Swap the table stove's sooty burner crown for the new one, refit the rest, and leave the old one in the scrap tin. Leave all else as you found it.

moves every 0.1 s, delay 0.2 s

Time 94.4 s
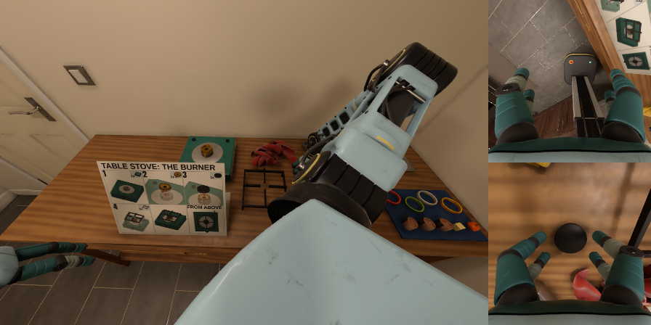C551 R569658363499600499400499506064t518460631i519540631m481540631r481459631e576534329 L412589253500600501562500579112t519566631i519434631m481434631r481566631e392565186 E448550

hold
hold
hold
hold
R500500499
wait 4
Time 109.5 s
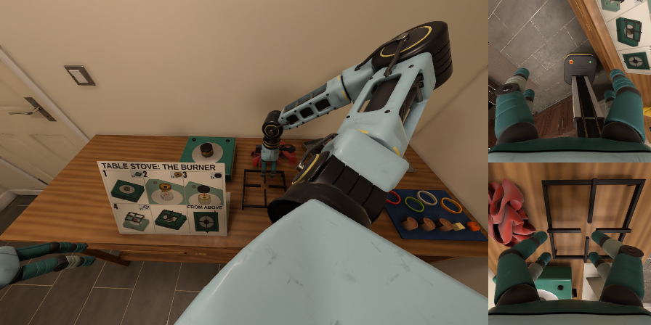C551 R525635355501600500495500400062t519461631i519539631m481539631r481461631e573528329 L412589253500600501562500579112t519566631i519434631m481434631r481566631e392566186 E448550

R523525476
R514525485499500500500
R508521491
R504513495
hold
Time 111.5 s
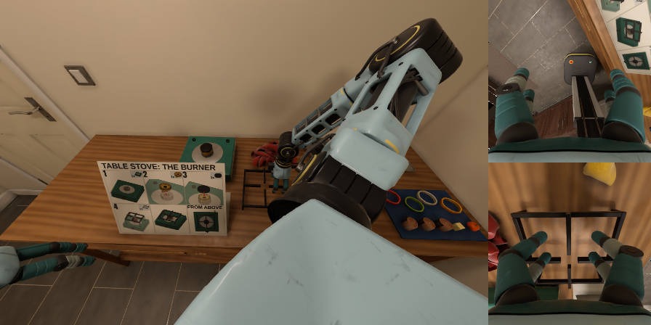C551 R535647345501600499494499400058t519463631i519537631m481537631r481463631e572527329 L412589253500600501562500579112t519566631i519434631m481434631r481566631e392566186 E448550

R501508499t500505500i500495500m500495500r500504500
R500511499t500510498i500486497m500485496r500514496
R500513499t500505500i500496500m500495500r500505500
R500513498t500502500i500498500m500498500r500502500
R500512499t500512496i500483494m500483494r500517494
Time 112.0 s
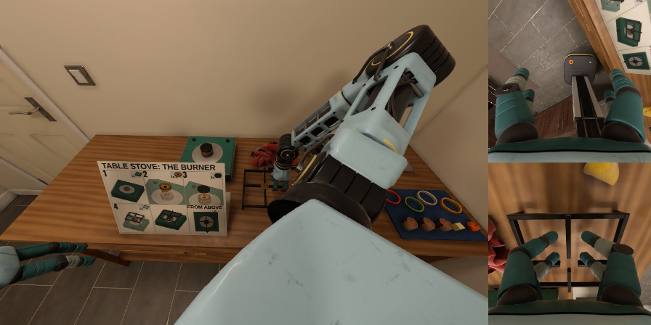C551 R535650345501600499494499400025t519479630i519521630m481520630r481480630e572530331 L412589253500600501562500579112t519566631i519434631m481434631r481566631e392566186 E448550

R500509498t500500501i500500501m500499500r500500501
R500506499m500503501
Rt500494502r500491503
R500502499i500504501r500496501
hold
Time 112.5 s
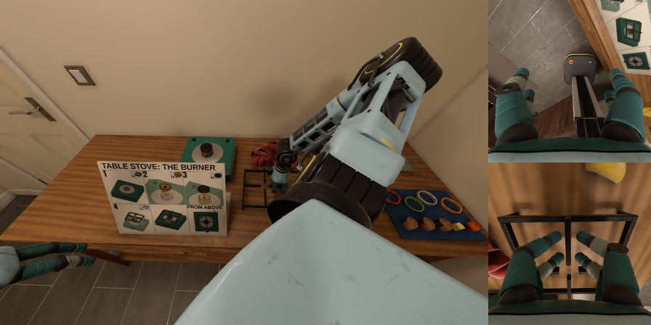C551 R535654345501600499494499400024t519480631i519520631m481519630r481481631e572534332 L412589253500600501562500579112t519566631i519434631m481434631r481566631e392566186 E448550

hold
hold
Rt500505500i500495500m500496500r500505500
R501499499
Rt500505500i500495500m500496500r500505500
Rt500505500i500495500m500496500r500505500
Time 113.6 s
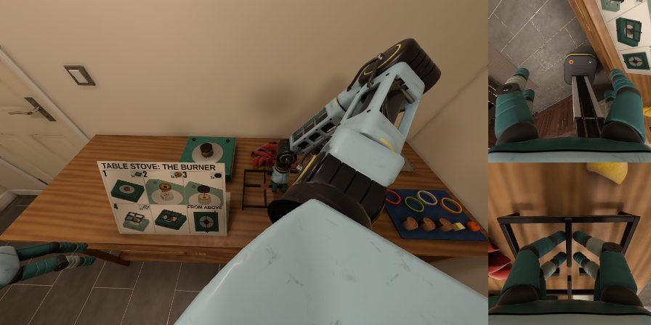C551 R535654345501600499494499400008t519488631i519512631m481513631r481488631e572534332 L412589253500600501562500579112t519566631i519434631m481434631r481566631e392566186 E448550

Ri500500499m500496501r500499500
Ri500501499m500495500
Rt500507497i500490496m500492496r500510496
Rt500519490i500472485m500474484r500529484
Rt500529482i500460470m500461469r500541469
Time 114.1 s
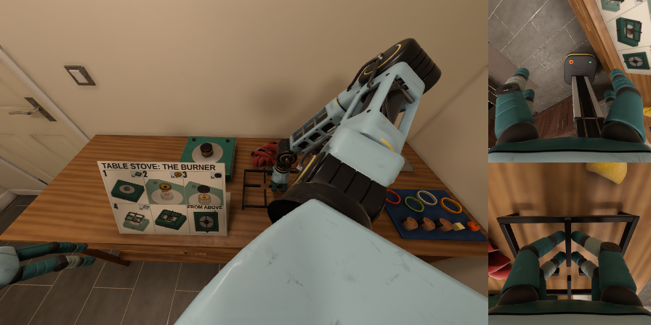C550 R535654345501600499494499400005t519488631i519509630m481509632r481488632e572534332 L412589253500600501562500579112t519566631i519434631m481434631r481566631e392566187 E448550

Rt500531479i500458463m500458463r500544463
Rt500530480
Rm500459463
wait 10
R500498498
hold
hold
R501494498
R501489498500500501500
R501481498
R500473498501500502500
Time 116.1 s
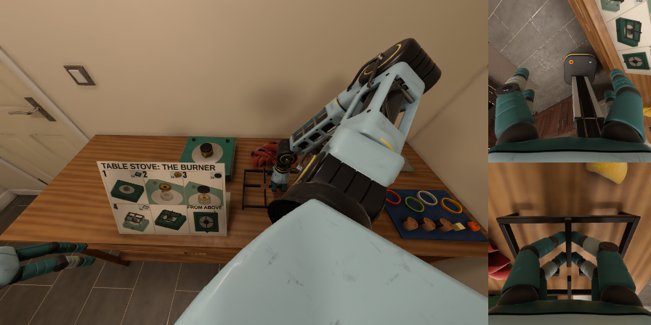C551 R535654344501600499494499400001t519490630i519507630m481507631r481490631e572534332 L412589253500600500562500579112t519566631i519434631m481434631r481566631e392565186 E448550

R499465499501500503500
R499457500501500504500t500529481i500458462m500459462
R498457504500500504500
R497460509500500504500
R495467518
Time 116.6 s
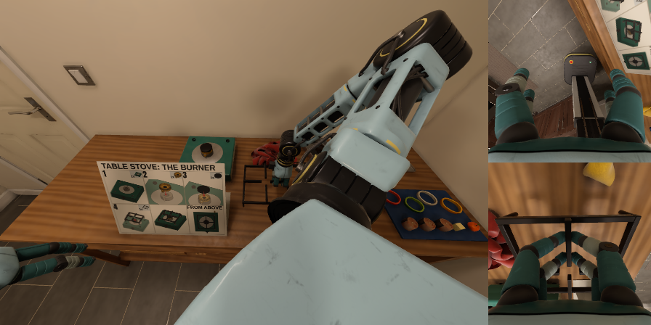C551 R535641345499600500494500400001t519490630i519507630m481507631r481490631e572521326 L412589253500600500562500579112t519566631i519434631m481434631r481566631e392565186 E448550

R494473526
R493477532
R491479535
R491480536
R490480537
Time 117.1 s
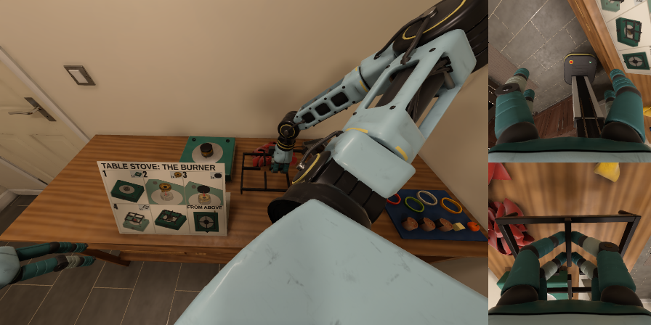C551 R534632354497600499494499400001t519490630i519507630m481507631r481490631e573518322 L412589253500600500562500579112t519566631i519434631m481434631r481566631e392565186 E448550

R490480536
R490480536
R491480536
R491480536
R490481534t500529482
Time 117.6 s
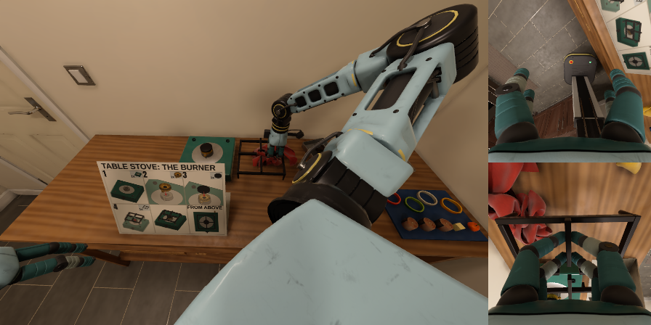C551 R529625370497600499494499400001t519490630i519507630m481507631r481490631e574524326 L412589253500600501562500579112t519566631i519434631m481434631r481566631e392565186 E448550

R486482530
R479485523
R471489517
R465492510
R459494507
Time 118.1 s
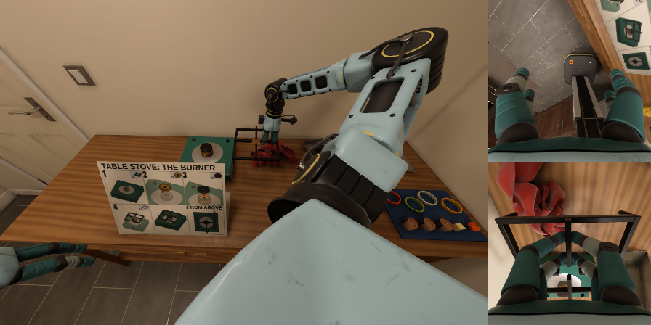C551 R524620381497600499494499400001t519490630i519507630m481507631r481490631e573529330 L412589253500600501562500579112t519566631i519434631m481434631r481566631e392565186 E448550

R457496505
R457497505
R459497506e483582513
R460497507e474582510
R458497506e465568509
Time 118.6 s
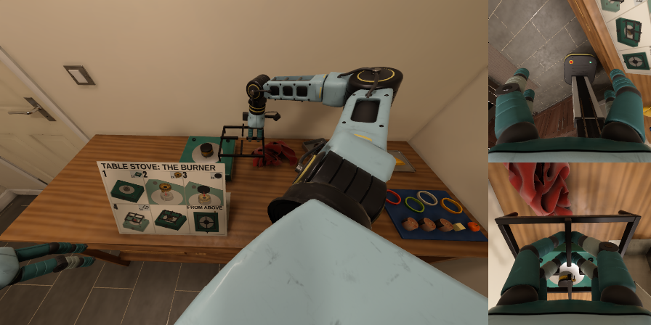C551 R509619384498600499495499400001t519490630i519507630m481507631r481490631e569546337 L412589253500600501562500579112t519566631i519434631m481434631r481566631e392565186 E448550

R455497505
R454496503
R454494502
R455494502
R455494502
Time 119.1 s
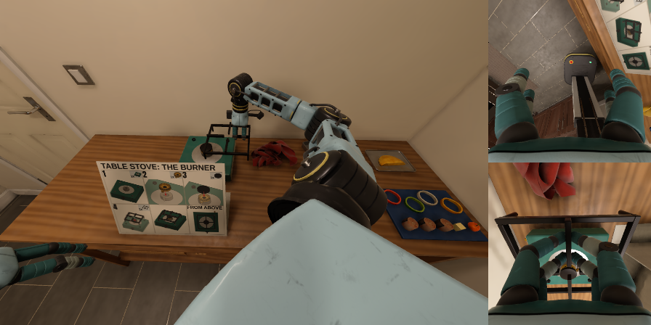C551 R491619387498600498494498400001t519490630i519507630m481507631r481490631e553574341 L412589253500600501562500579112t519566631i519434631m481434631r481566631e392565186 E448550

R456495503
R457497503t500528483i500458461m500458461
R458500503
R462503502
R471509501
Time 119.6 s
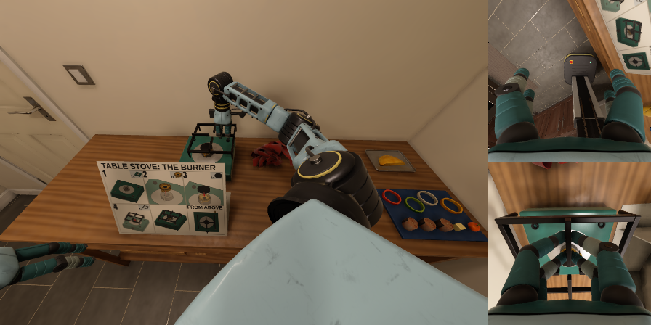C551 R476619389498600498494498400001t519490630i519507630m481507631r481490631e539577343 L412589253500600500562500579112t519566631i519434631m481434631r481566631e392565186 E448550

R481514501
R491514500
R497512499
hold
hold
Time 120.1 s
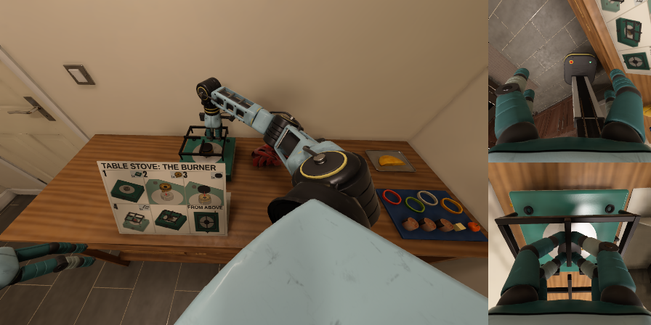C551 R467625390498600499494499400001t519490630i519507630m481507631r481490631e528579342 L412589253500600500562500579112t519566631i519434631m481434631r481566631e393565186 E448550

R500498498
hold
R500496498501500502500
R500496498501500503500
hold
hold
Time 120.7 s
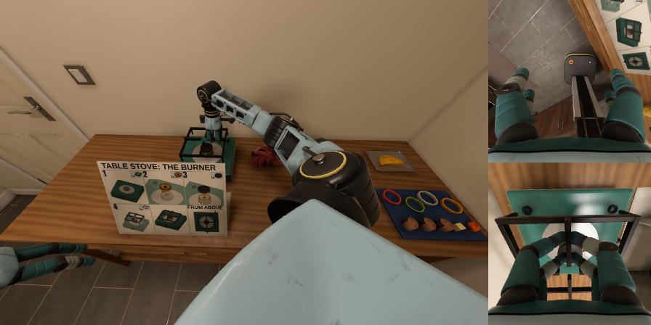C551 R467627390497600499494499400001t519490630i519507630m481507631r481490631e528579342 L412589253500600500562500579112t519566631i519434631m481434631r481566631e393565186 E448550

hold
hold
hold
hold
R501496497500500502500
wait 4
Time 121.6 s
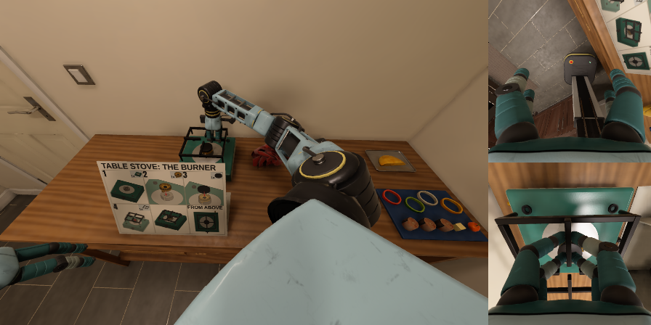C551 R467627390496600500494499400001t519490630i519507630m481507631r481490631e529580342 L412589253500600500562500579112t519566631i519434631m481434631r481566631e393565186 E448550

R500498497
R499500497
R499502496500500501500
R499504496t500527484m500458460
R499506496
R500507496
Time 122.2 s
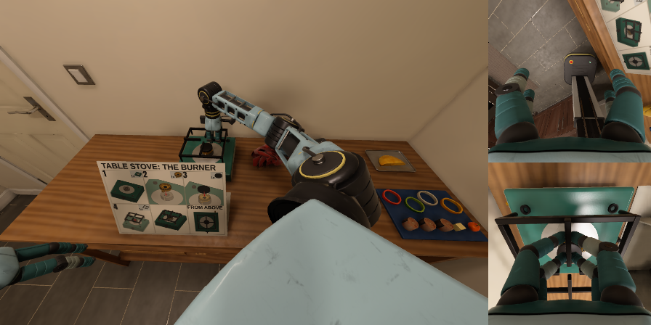C551 R467628390496600499494499400001t519490630i519507630m481507631r481490631e529580342 L412589253500600500562500579112t519566631i519434631m481434631r481566631e393565186 E448550

R500506497
R500504497
hold
R500499498500501502500
hold
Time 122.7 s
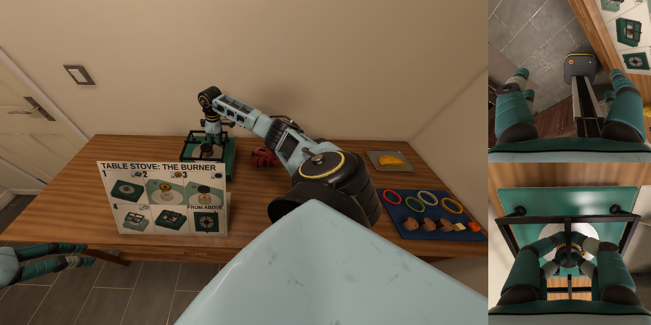C551 R466632389496600499494499400001t519490630i519507630m481507631r481490631e529581341 L412589253500600501562500579112t519566631i519434631m481434631r481566631e393565186 E448550

hold
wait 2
R501496498
R502497499
R502498499
R501499498
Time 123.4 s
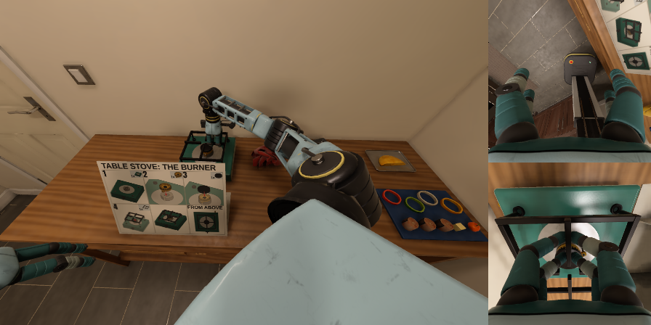C551 R466632389496600499493499400001t519490630i519507630m481507631r481490631e529581341 L412589253500600500562500579112t519566631i519434631m481434631r481566631e393565186 E448550

R501499498
R501499498
R501499498
R501499498
R500499498
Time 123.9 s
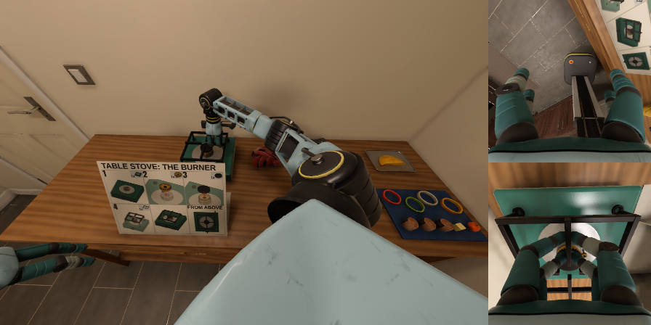C551 R467634390496600499493499400001t519490630i519507630m481507631r481490631e529582341 L412589253500600501562500579112t519566631i519434631m481434631r481566631e393565186 E448550

R500499498
R500500498
hold
R501500498
R501499498
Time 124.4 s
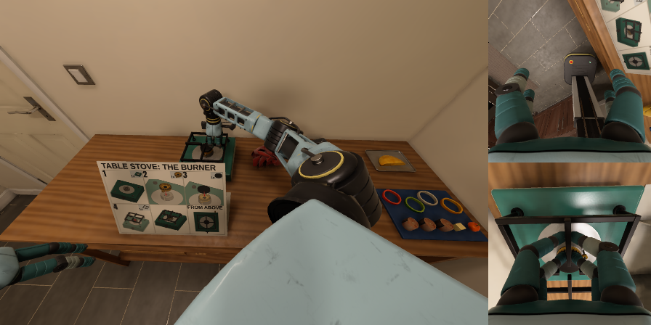C551 R467635390496600499493499400001t519490630i519507630m481507631r481490631e529582341 L412589253500600501562500579112t519566631i519434631m481434631r481566631e393565186 E448550

R501500498t500527485i500458460
R500499498
R500499498
R500499498
R501500498
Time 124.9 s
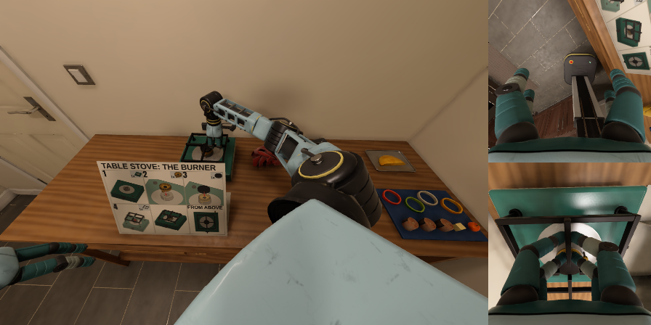C551 R467636390496600499493499400001t519490630i519506630m481507631r481490631e529582341 L412589253500600501562500579112t519566631i519434631m481434631r481566631e393565186 E448550

R501501498
hold
R501502499
R501497499
hold
hold
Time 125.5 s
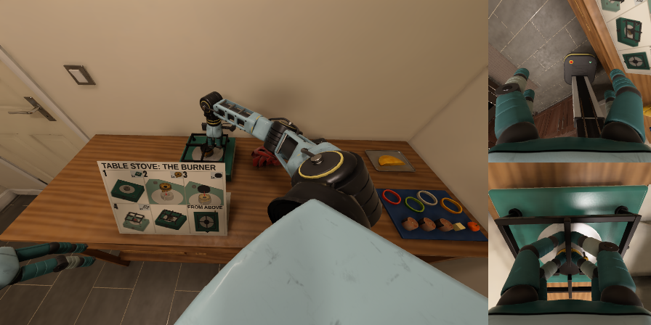C551 R467636390496600499493499400001t519490630i519506630m481507631r481490631e528582341 L412589253500600501562500579112t519566631i519434631m481434631r481566631e392565186 E448550

hold
hold
hold
R501496498
hold
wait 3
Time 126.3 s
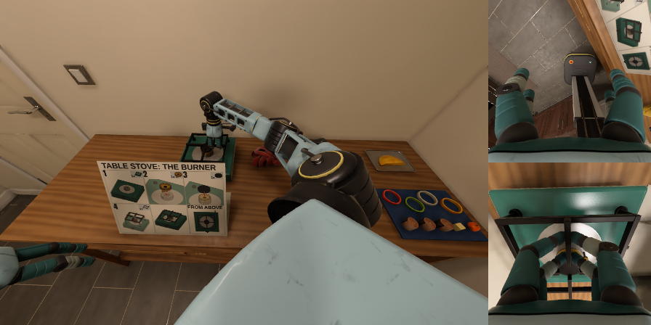C551 R467636390496600499493499400001t519490630i519506630m481507631r481490631e529582341 L412589253500600501562500579112t519566631i519434631m481434631r481566631e393565186 E448550

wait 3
R501499498500500500500t500520490i500467475m500466474r500534477
Rt500506498i500489495m500489495r500511495
Rt500499500i500501500m500501500r500499500
Rt500497500i500503500m500503500r500497500
R501499498t500495500i500506500m500506500r500495500
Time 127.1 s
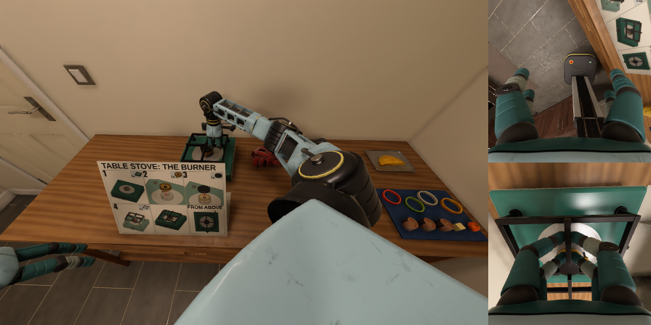C551 R467636390496600499493499400004t519488631i519508630m481508631r481488631e528582341 L412589253500600501562500579112t519566631i519434631m481434631r481566631e393565186 E448550

Rt500486500i500517500m500518499r500486499
Rt500487500m500515500
Rt500493500i500511501m500510500r500492500
Rt500499500
hold
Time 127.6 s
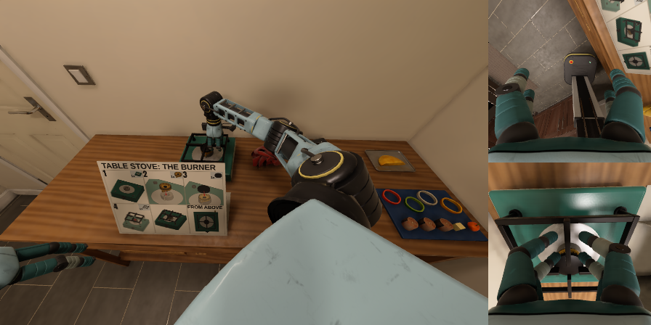C551 R467636390496600499493499400032t519474631i519523630m481523631r481476631e528582341 L412589253500600501562500579112t519566631i519434631m481434631r481566631e392565186 E448550

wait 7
R500500499500499500500
hold
hold
R501499499
hold
hold
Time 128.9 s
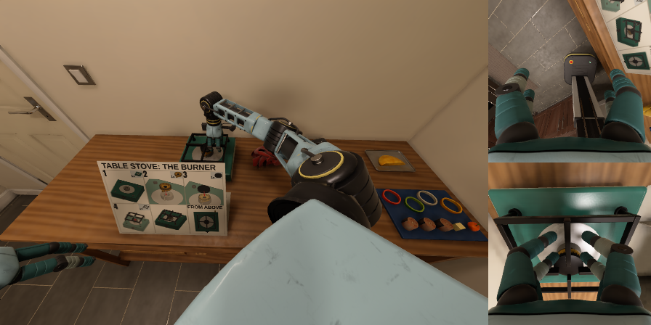C551 R467636390496600499494498400034t519475631i519525631m481525631r481475631e528582341 L412589253500600501562500579112t519566631i519434631m481434631r481566631e392565186 E448550

R501495499t500493500i500507500m500508500r500493500
R501490499t500481500i500519500m500520500r500481500
R501481499t500470500i500530500m500530500r500470500
R502473499t500468500i500535499m500534499r500466499
R503465498i500525499m500525499r500475499
R507462497500501500500t500489499m500514499
R514465494500502499500
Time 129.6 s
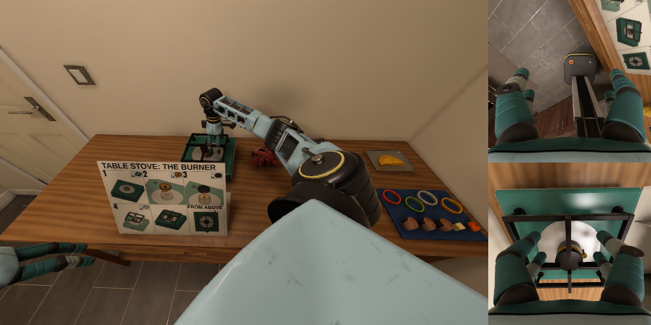C551 R467632390496600499494499400091t519445632i519552632m481552632r481448632e529581342 L412589253500600501562500579112t519566631i519434631m481434631r481566631e392565186 E448550

R523470490500503499500
R530476487500504499500
R536479485499505499500
R539482485499506498500
R540482485499506498500
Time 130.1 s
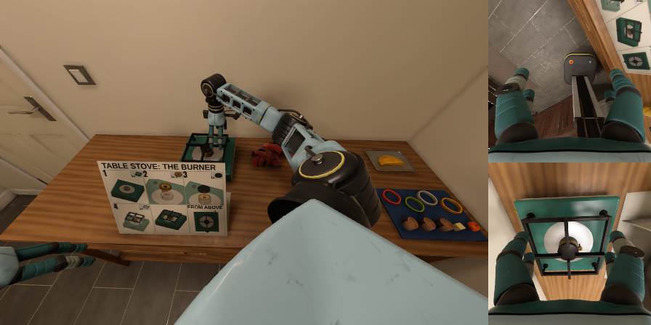C551 R473619388496600500491499400112t519434631i519566631m481566631r481434631e536578343 L412589253500600501562500579112t519566631i519434631m481434631r481566631e393565186 E448550

R540483485499506498500
R541483484499506499500
R542483484499505499500
R543483483499505499500
R542483484499505498500
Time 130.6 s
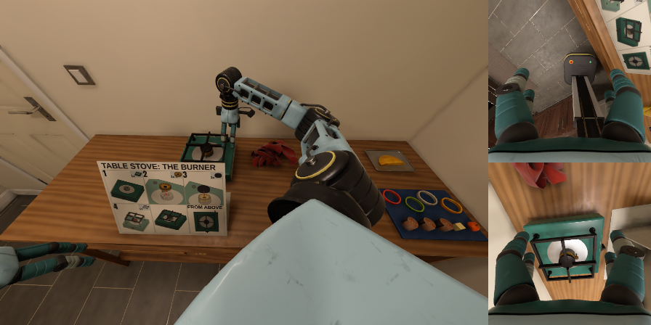C551 R489612382498600500482499402112t519434631i519566631m481566631r481434631e556570342 L412589253500600501562500579112t519566631i519434631m481434631r481566631e392565186 E448550

R540483484499505498500
R536483484499505498500
R533484485499505498500
R527487487499504499500e511439481
R521490491499504500500
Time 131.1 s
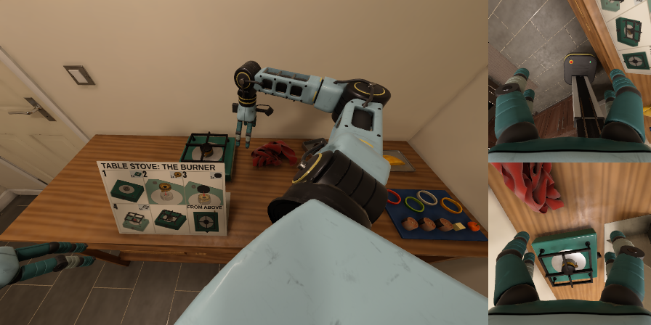C551 R503607378499600500477500403112t519434631i519566631m481566631r481434631e569550338 L412589253500600501562500579112t519566631i519434631m481434631r481566631e392565186 E448550

R513493495
hold
hold
hold
R501499498
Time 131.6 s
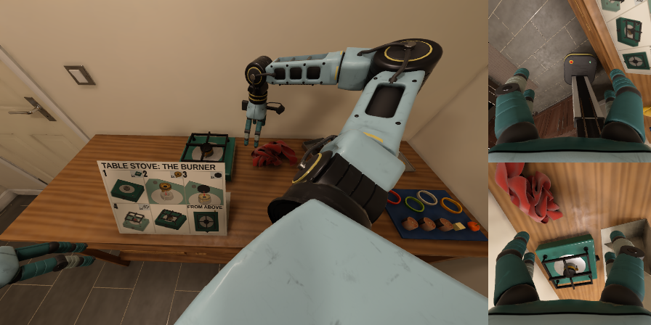C551 R510603375500600499472499404112t519434631i519566631m481566631r481434631e572533332 L412589253500600501562500579112t519566631i519434631m481434631r481566631e392565187 E448550

hold
hold
hold
hold
hold
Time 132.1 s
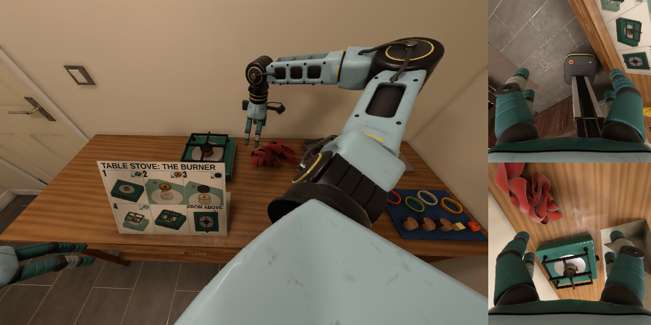C551 R511603375500600499472499404112t519434631i519566631m481566631r481434631e572533332 L412589253500600501562500579112t519566631i519434631m481434631r481566631e392565186 E448550

hold
hold
hold
hold
hold
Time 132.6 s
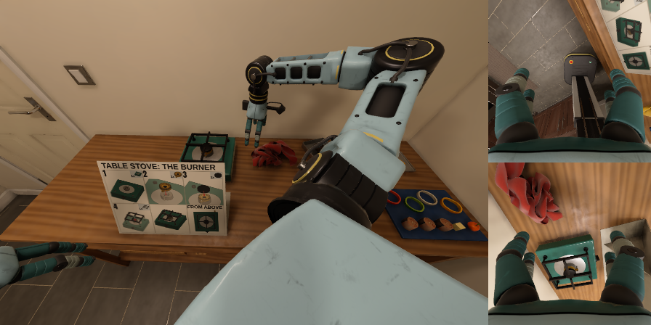C551 R511603375500600499472499404112t519434631i519566631m481566631r481434631e572533332 L412589253500600501562500579112t519566631i519434631m481434631r481566631e392565186 E448550

done
